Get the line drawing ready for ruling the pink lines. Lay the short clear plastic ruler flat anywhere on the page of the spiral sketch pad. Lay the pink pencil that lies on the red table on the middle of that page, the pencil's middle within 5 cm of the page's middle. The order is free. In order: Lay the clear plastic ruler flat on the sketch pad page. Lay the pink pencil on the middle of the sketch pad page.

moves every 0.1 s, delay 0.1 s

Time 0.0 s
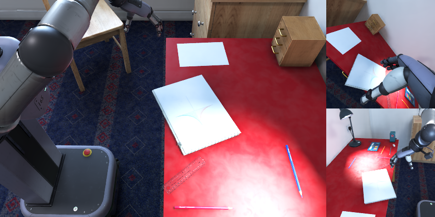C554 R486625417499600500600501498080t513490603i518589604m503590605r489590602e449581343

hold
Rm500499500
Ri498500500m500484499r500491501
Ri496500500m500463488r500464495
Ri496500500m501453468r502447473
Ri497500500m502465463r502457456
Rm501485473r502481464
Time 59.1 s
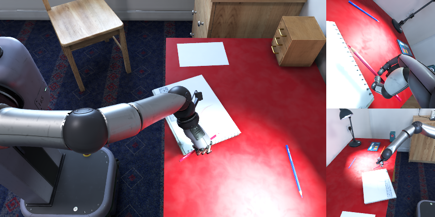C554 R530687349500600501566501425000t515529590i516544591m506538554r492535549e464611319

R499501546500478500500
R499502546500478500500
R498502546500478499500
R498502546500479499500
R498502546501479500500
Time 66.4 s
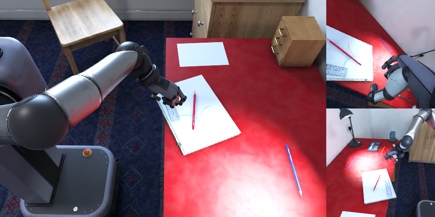C554 R505656370500600500596500473028t513511591i513567592m506537563r492534555e451590310

hold
hold
hold
hold
hold
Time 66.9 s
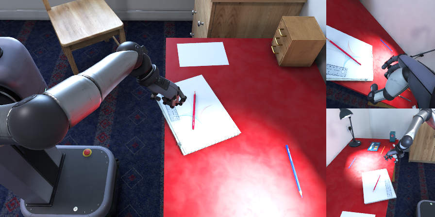C554 R505656370500600500596500473028t513511591i513567592m506537563r492534555e451590310

hold
hold
hold
hold
hold
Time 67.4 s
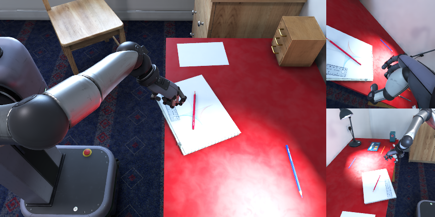C554 R505656370500600500596500473028t513511591i513567592m506537563r492534555e451590310

done
